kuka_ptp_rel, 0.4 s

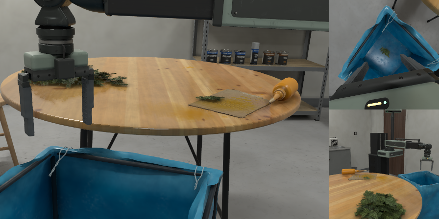R joints 10 165 0 -90 49, 724 -124 846, 0 -1 -100, -86 -51 1, 110. Torso joints 602. Camera 617 606 1104, -14 -95 -30, -99 13 5

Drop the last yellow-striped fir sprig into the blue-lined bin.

SET_torso({t1 23.4})
